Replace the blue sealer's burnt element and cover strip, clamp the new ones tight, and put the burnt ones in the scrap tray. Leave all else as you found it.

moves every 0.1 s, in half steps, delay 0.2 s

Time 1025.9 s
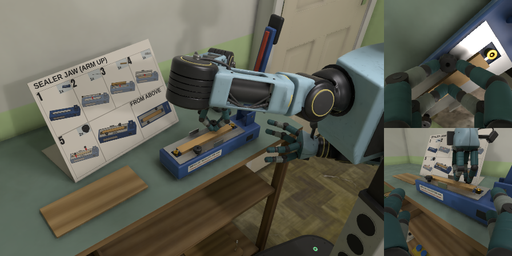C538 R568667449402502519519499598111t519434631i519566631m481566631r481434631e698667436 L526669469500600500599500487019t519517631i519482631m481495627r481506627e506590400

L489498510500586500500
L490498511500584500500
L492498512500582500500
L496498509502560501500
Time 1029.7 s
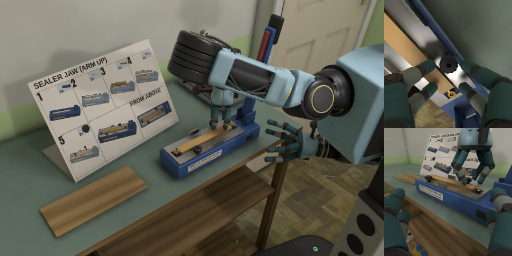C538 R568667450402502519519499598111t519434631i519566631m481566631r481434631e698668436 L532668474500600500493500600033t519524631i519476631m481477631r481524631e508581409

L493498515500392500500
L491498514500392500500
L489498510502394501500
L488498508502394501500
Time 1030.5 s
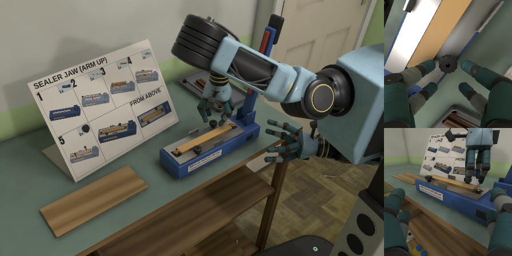C538 R568667450402502519519499598111t519434631i519566631m481566631r481434631e698667436 L528668479500600500403500523033t519524631i519476631m481477631r481524631e510576414

L486498496500394500500
L486498491500394500500
L487498490500394500500
L489498490500410500500
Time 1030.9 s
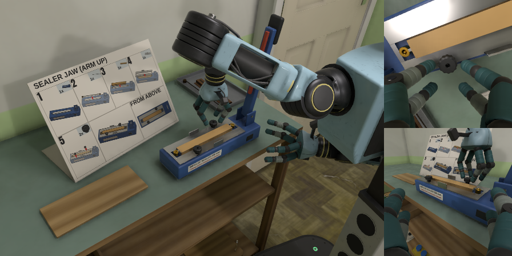C538 R568667450402502519519499598111t519434631i519566631m481566631r481434631e698667436 L525668478500600500408500461033t519524631i519476631m481477631r481524631e510574415

L494498493500442500500
hold
hold
hold
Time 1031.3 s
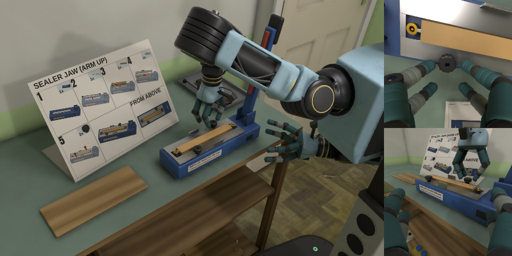C538 R568667449402502519519499598111t519434631i519566631m481566631r481434631e698667436 L523668477500600500436500423033t519524631i519476631m481477631r481524631e512572414

hold
L504502500
hold
L504502500
hold
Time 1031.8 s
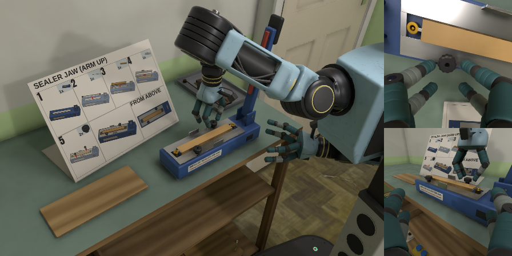C538 R568667449402502519519499598111t519434631i519566631m481566631r481434631e698667436 L523668477500600500437500422033t519524631i519476631m481477631r481524631e512571414

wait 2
Lt500490500i500510500m500509500r500495500
hold
Lt500496500i500505500m500504500r500495500
Lt500501500i500499500m500504500r500495500
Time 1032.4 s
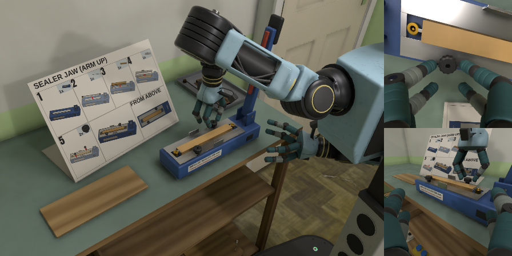C538 R568667450402502519519499598111t519434631i519566631m481566631r481434631e698667436 L523669477500600500437500423024t519520631i519480631m481480631r481522631e512572414

L504500502500514500500r500495500
L506500505500540500500t500497499i500505498m500503499r500497499
L512500508500566500500t500491497i500514495m500510496r500490496
L514498509502580501500t500486495i500522491m500517492r500483492
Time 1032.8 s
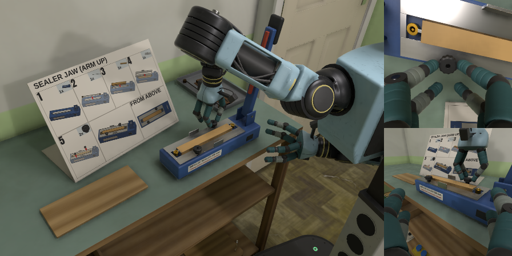C538 R568667449402502519519499598111t519434631i519566631m481566631r481434631e698667436 L523669477500600500434500425023t519519631i519480631m481485631r481516631e512572414

L515498507502584501500t500484494i500523490m500518491r500482491
L515498505500586500500m500513494r500487494
L516498503500586500500i500523490m500510495
L517498501500586500500
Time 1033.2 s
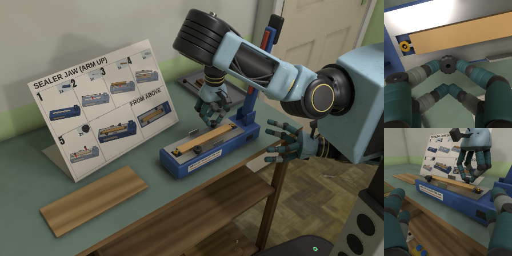C538 R568667450402502519519499598111t519434631i519566631m481566631r481434631e698667436 L525669478500600500407500462018t519517631i519483630m481495626r481507627e511573415

L517498501500586500500
L516498499500586500500
L517498497500586500500
L516498494500584500500e493516490
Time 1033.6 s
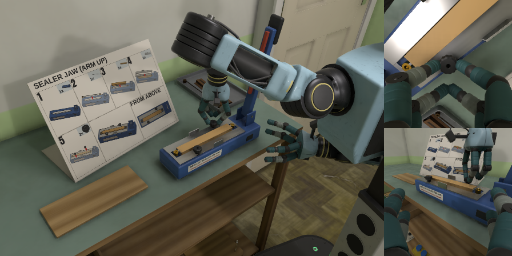C538 R568667449402502519519499598111t519434631i519566631m481566631r481434631e698667436 L527669479500600500401500512018t519517631i519483631m481495627r481507627e510575415

L515498492500584500500
L513498491500584500500
L514498489500586500500
L512498488500586500500
